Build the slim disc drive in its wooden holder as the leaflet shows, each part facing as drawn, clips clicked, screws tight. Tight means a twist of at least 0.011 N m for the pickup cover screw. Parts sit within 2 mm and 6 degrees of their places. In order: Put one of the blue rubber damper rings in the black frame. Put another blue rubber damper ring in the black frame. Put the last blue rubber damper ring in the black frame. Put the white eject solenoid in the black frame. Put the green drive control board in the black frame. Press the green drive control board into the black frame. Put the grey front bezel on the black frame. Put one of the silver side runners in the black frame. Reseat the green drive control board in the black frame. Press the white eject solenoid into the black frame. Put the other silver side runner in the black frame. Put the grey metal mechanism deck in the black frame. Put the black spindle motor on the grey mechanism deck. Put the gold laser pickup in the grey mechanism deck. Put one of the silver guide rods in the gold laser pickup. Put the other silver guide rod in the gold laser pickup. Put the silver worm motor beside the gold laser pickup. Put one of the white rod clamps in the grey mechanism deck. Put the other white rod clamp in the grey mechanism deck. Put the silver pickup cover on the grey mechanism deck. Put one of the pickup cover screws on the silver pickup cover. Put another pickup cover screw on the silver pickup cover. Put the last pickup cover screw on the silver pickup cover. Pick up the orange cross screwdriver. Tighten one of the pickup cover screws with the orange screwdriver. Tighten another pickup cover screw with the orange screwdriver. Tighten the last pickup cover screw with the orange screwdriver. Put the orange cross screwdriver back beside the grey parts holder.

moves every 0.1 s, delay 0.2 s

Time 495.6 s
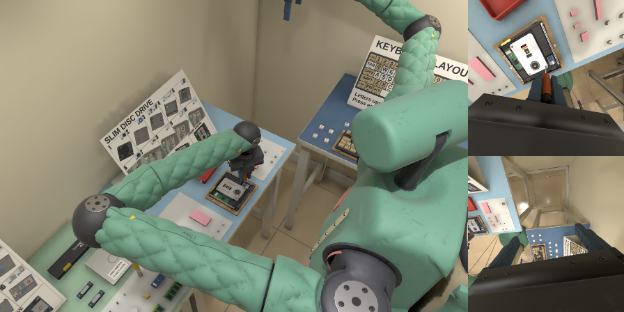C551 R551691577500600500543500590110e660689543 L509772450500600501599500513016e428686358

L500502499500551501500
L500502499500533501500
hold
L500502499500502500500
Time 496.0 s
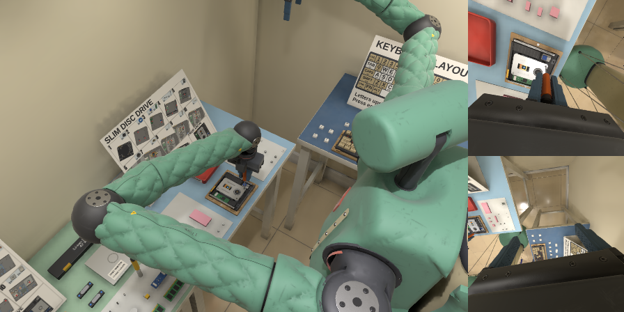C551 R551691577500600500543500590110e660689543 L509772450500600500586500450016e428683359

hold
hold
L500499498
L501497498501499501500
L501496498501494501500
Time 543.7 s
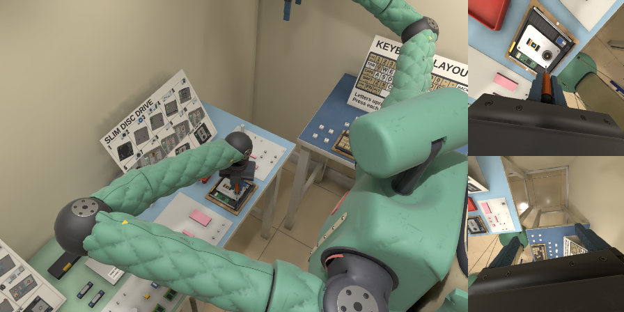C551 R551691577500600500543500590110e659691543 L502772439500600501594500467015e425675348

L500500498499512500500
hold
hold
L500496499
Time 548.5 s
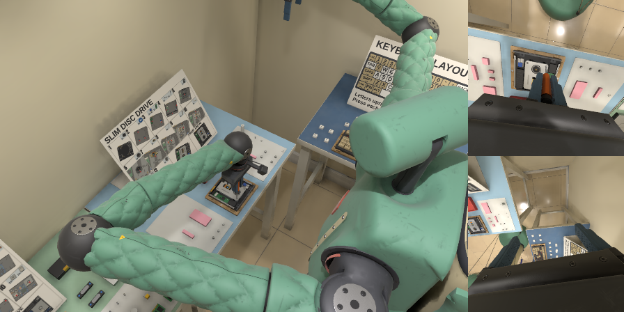C551 R551691577500600500543500590110e660691543 L502772439500600500437500423015e424688345

L501500499500546500500e502494506
L500500499500549500500e502495506
L500500499500550500500e501497504
L500500498501549500500e501496503
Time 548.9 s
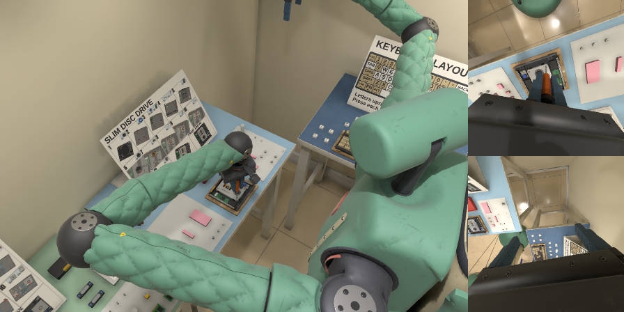C551 R551691577500600500543500590110e660691543 L502772439500600500403500474015e424685346

L501500497501549500500
L500500498500549500500
L500500498499549500500
L500500498499549500500e502496506
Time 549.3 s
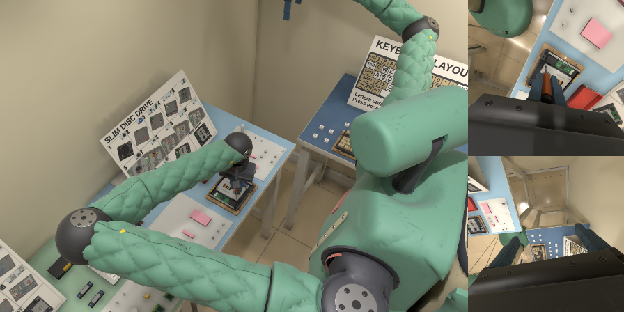C551 R551691577500600500543500590110e660691543 L502772439500600500410500544015e424682346

L501500498500549500500e502495505
L501500498500549500500e502496505
L501500499500549500500e502498506
L501500499500549500500
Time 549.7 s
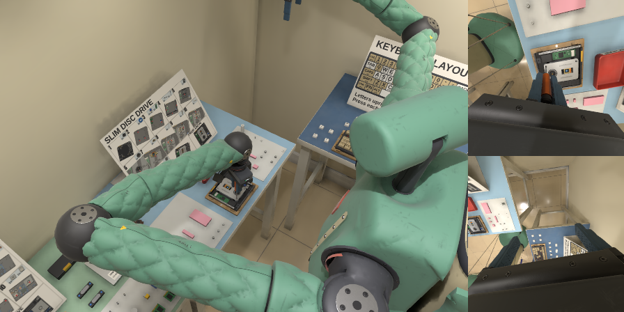C551 R551691577500600500543500590110e660691543 L502772439500600500460500592015e425679346

L501500499500550500500
L501500499500549500500
L501500499500549500500
L501500499500549500500e502497505
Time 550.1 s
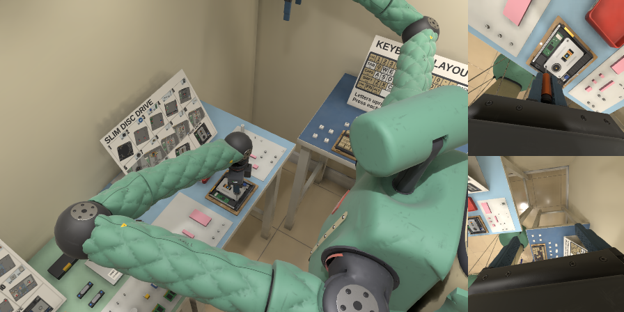C551 R551691577500600500543500590110e660691543 L502772439500600500530500595015e425678347

L501500499500550500500e502496505
L501500499500549500500e502498505
L501500499500549500500e501499505
L501500499500550500500e501499505
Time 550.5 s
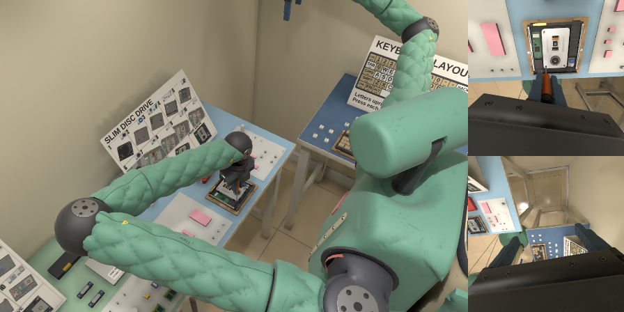C551 R551691577500600500543500590110e659691543 L502772439500600500585500553015e425675348

L500500498500550500500e501499504
L500500498500550500500e501500503
L500500498500547500500e501500503
L500500499500537500500e502500505
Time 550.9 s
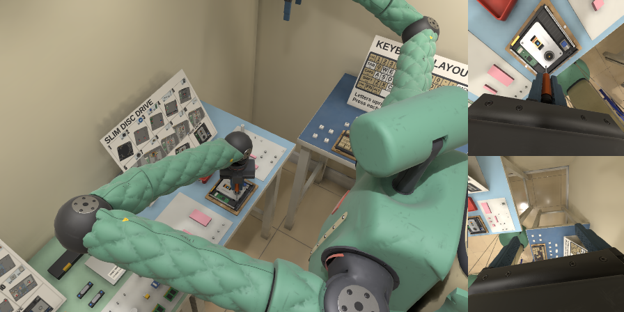C551 R551691577500600500543500590110e660691543 L502772439500600500600500493015e426674348

L500500498500525501500
L501500498500513501500
hold
hold
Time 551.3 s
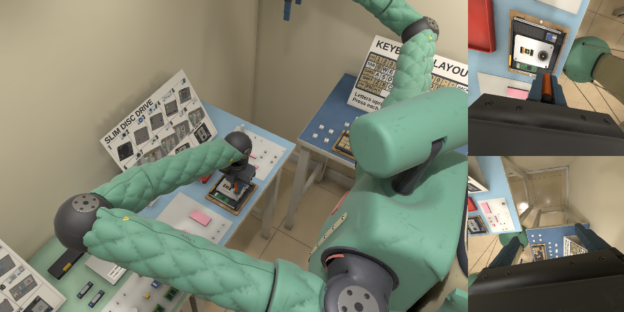C551 R551691577500600500543500590110e659691543 L502772439500600500585500447015e426673348

L500496499
L500494499500498500500
L500494498500493500500
L501496498500486500500
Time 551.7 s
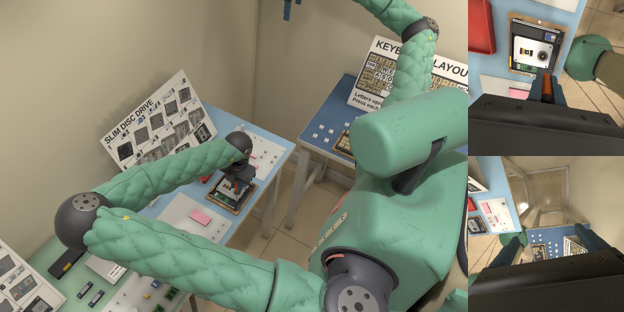C551 R551691577500600500543500590110e659691543 L502771439500600500585500447015e426672348

L501498498500471500500
L500499499500457500500
L500499499500450500500e500505503
L500499499501449500500e500504502
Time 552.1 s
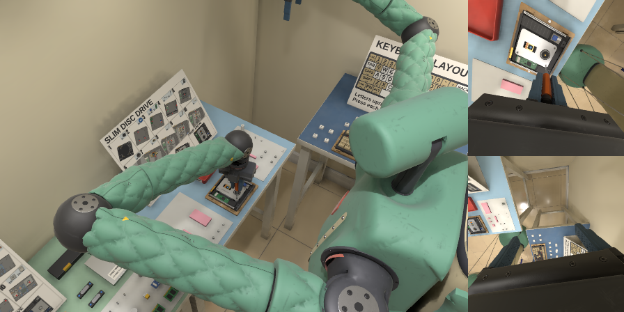C551 R551691577500600500543500590110e659691543 L502771439500600500599500484015e426673348

L501498499501447500500e500505502
L501499499500448500500e500507503
L501498499500448500500e500506503
L501499499500447500500e500506503
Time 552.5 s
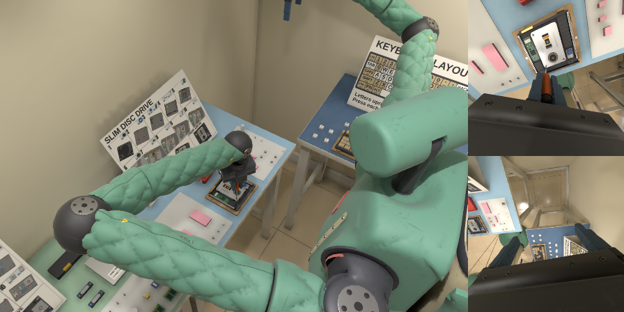C551 R551691577500600500543500590110e660691543 L502771439500600500584500555015e426674348

L501499499500448500500e500507503
L501499499500449500500e500507503
L500499498500448500500e500507502
L500499498500448500500e500507501
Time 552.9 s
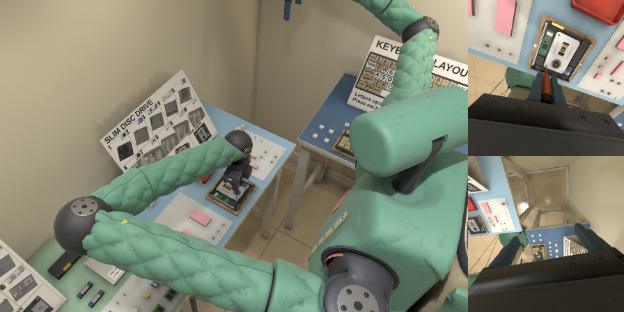C551 R551691577500600500543500590110e660691543 L502771439500600500523500597015e425675348

L500499498500448500500
L501498498500448500500
L500498499501447500500
L500499499501448501500e500506503
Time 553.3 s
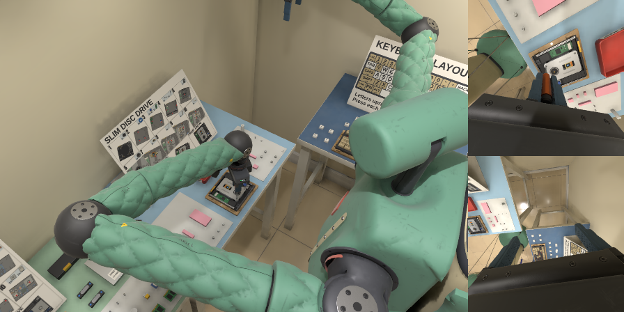C551 R551691577500600500543500590110e659691543 L502771439500600499450501586015e425678347

L500499499500448500500e501505504
L501499499500448500500
L501500499500447500500
L500498499500448500500
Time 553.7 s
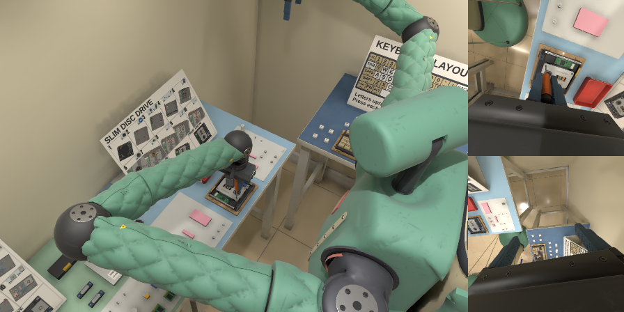C551 R551691577500600500543500590110e660691543 L502771439500600500404500529015e425680346

L500498498500449500500e500506502
L500499498500447500500e500505502
L501498499500447501500e500506503
L501499499500450500500e500509502
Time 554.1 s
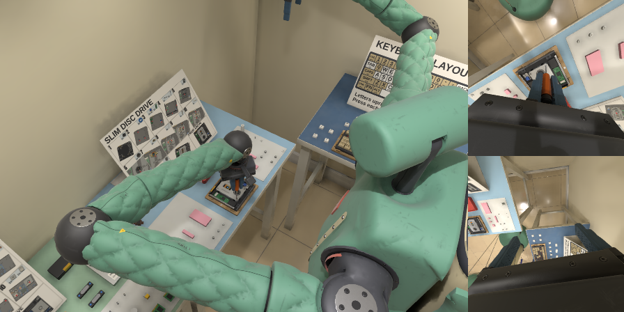C551 R551691577500600500543500590110e660691543 L502771439500600500407500464015e424682345

L501498499500463500500
L500499499500477500500
L501501498500490500500
L501501498
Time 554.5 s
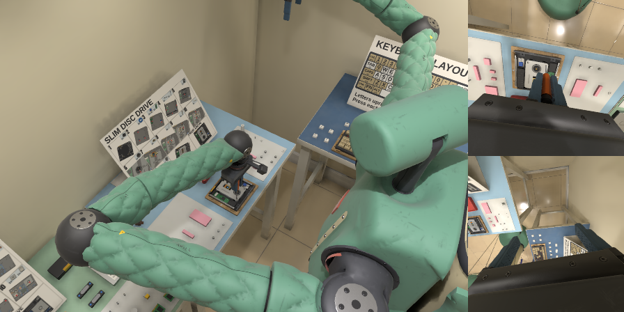C551 R551691577500600500543500590110e660691543 L502771439500600500447500415015e424684345

L501502499
L500502499
L500501499
hold
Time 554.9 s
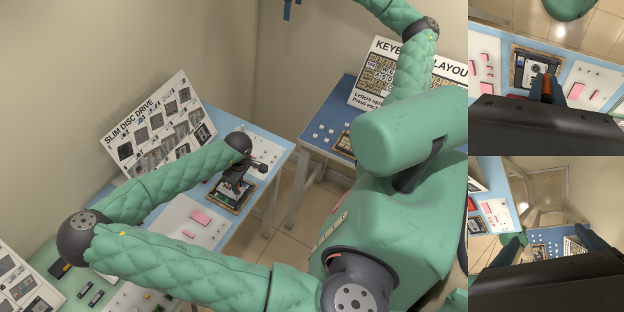C551 R551691577500600500543500590110e660691543 L502772439500600500449500414015e424685345

hold
L500500499500505500500
L500501499500513500500
L500501499500522501500
L500501499501530501500
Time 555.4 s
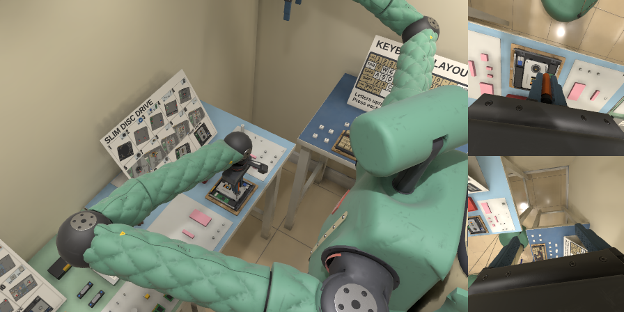C551 R551691577500600500543500590110e660691543 L502772439501600500445500416015e424685345

L500501499501540500500e502496505
L500501498501546500500e502494504
L501501498500548500500
L501501498500549501500
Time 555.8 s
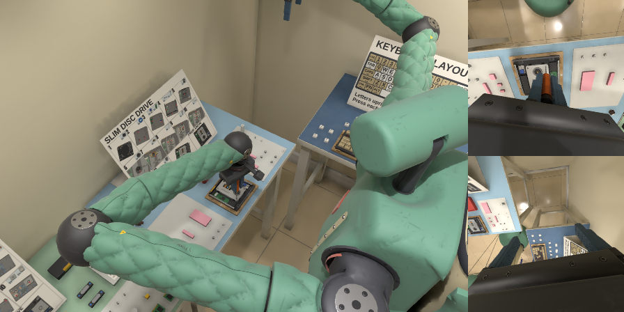C551 R551691577500600500543500590110e660691543 L502772439501600500413500451015e424682346

L501501498500549500500
L501501498500550500500e501496505
L501501498500551500500e502496506
L501501498500549500500e502497506
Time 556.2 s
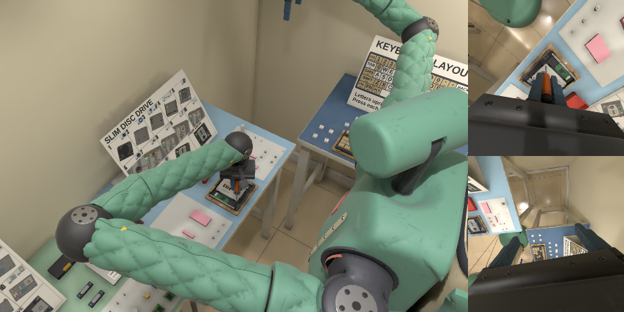C551 R551691577500600500543500590110e660691543 L502772439500600500402500519015e425680347

L501501499500548500500e501499504
L501501499500550500500e502499505
L501501499500550500500e502500505
L500501499500549500500e501500504
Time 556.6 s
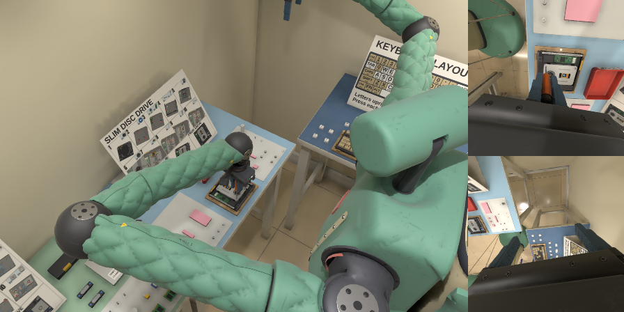C551 R551691577500600500543500590110e660691543 L502772439500600500438500578015e425677347

L500501499500549500500e501500504
L500501499500549500500e501500504
L500500499500549500500e502499505
L501500499500550500500e502499506
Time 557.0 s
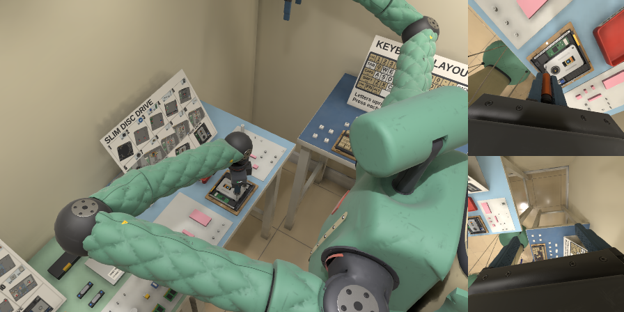C551 R551691577500600500543500590110e660691543 L502772439500600500504500600015e425676348

L501500498500549500500e502499505
L501500498500549500500e502499505
L501500498500549500500e501500504
L501500498500549500500e501500505
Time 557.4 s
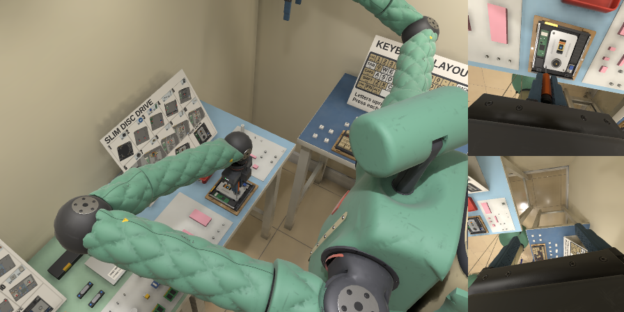C551 R551691577500600500543500590110e659691543 L502772439500600500569500573015e426674348

L501500498500548500500e501500505
L501500499500550500500e502500505
L501500499500549500500e502501505
L501500499500546500500e501501504
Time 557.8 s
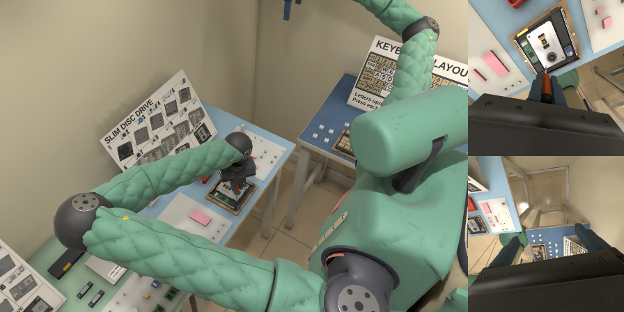C551 R551691577500600500543500590110e660691543 L502772439500600501599500510015e426672349

L501500499500537500500
L501500499500525500500
L501500498500513500500
hold
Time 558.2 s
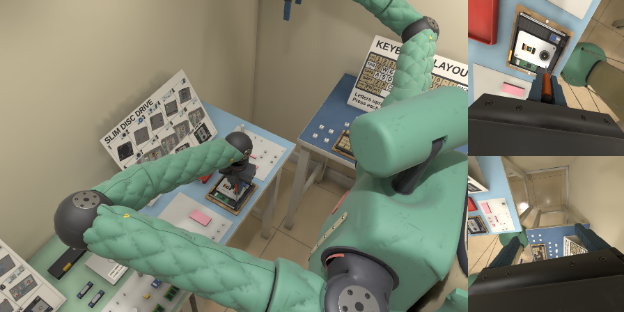C551 R551691577500600500543500590110e660691543 L502772439500600500588500453015e426671349

hold
L500497499
L500494499
L501494499500494500500
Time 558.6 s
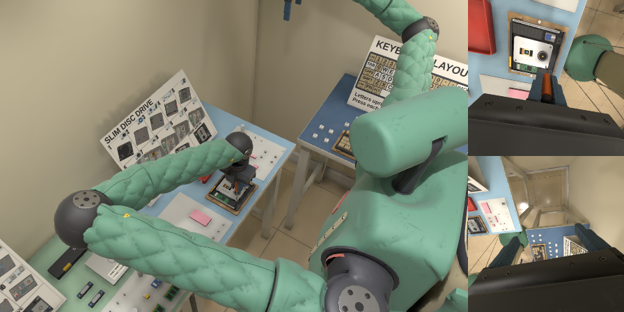C551 R551691577500600500543500590110e660691543 L502772439500600500584500446015e426671349

L501496498500486500500
L501498498500470500500
L500499499500456500500e500504503
L500499499500449500500e500503503
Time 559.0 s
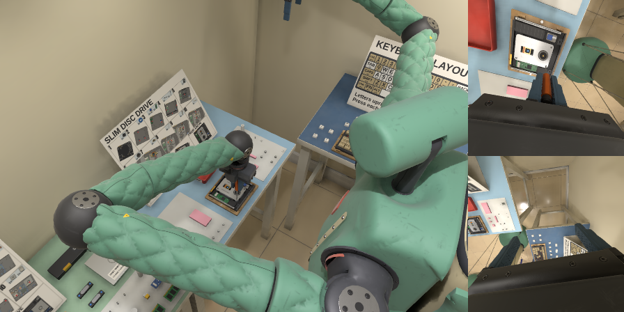C551 R551691577500600500543500590110e660691543 L502771439500600500591500459015e426671349

L500499499500448500500e500504503
L501499498500448500500e500506502
L501499498500448500500e500506502
L501499499500448500500
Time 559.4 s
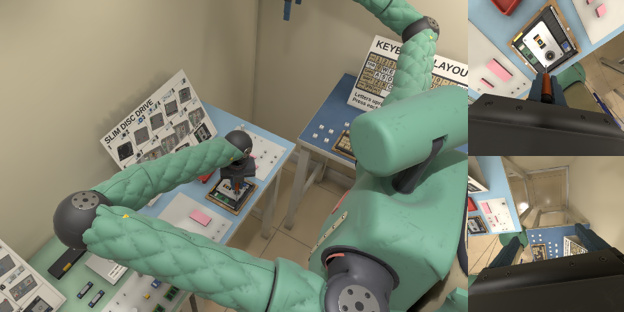C551 R551691577500600500543500590110e660691543 L502771439500600500595500530015e426671349

L501498499500448500500
L501499499500448501500
L500499499501448501500e500505502
L500498499501447500500e500504501
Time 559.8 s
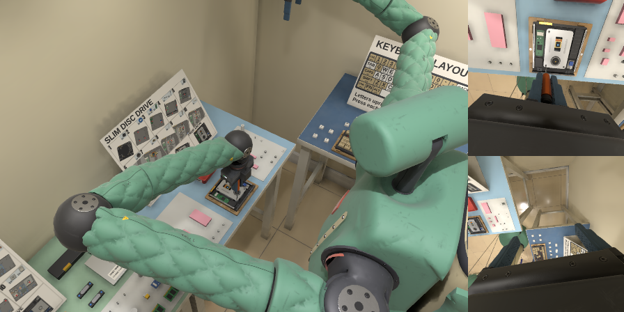C551 R551691577500600500543500590110e660691543 L502771439500600499549500587015e426674348

L500498499500447500500e500505502
L501498499500448500500e500506503
L501499499500449500500e500507503
L501499498500448500500e500506502
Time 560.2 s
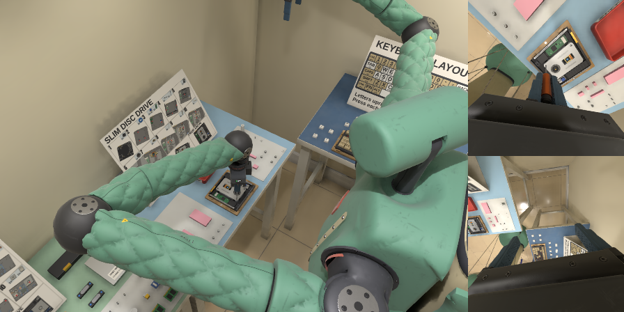C551 R551691577500600500543500590110e660691543 L502771439500600500475500597015e426674348

L500499498500447500500
L500499499500447500500
L500498499500448500500
L501499498500447501500e500506503
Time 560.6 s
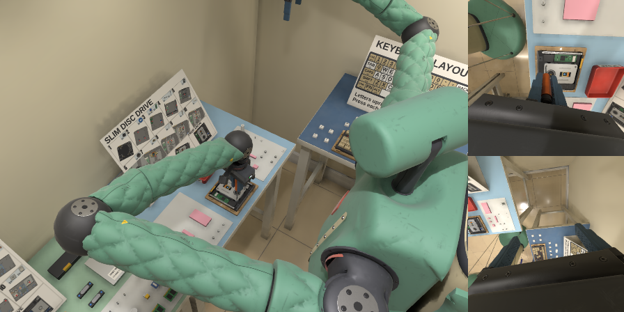C551 R551691577500600500543500590110e659691543 L502771439500600500416500554015e425676347

L501499498500448501500e500504503
L501499499500447500500e500505503
L500498499500447500500e500507502
L500499499500447500500e500508502
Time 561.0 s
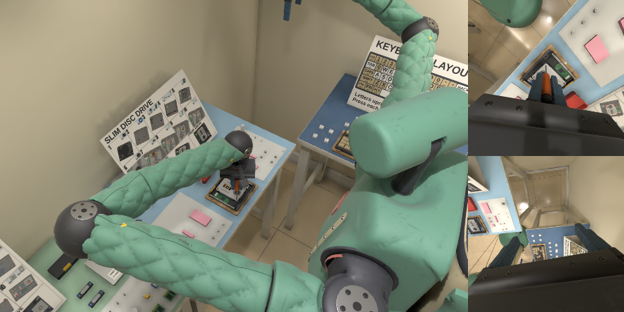C551 R551691577500600500543500590110e660691543 L502771439500600500402500482015e425678347

L500499499500451500500e500508502
L500498499500463501500
L501500498500477501500
L501501498500490500500
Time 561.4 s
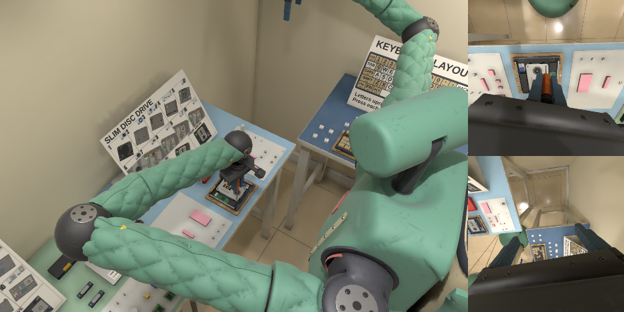C551 R551691577500600500543500590110e660691543 L502771439500600500439500421015e425679346

L501501499
L500502499
L500502499
hold
